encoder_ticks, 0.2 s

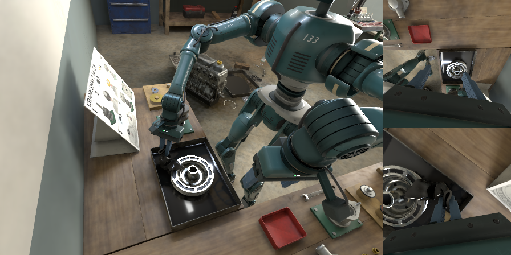R joints 84 3 -117 51 -79 49 7, 606 -10 65, 21 18 -96, 63 -77 -1, 12. L joints 109 48 -103 64 -68 98 82, 535 347 334, -9 -19 -98, 91 -42 0, 76. Torso joints 456. Base. Camera 819 443 699, -42 -58 -70, -86 49 11
3001,2087,716,2624,1154,2606,2133,12,3286,2596,881,2781,1280,3168,2982,76,456,0,0,2048

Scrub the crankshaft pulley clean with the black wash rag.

2952,2063,712,2564,1147,2586,2107,8,3285,2596,881,2782,1280,3167,2982,76,456,0,0,2048
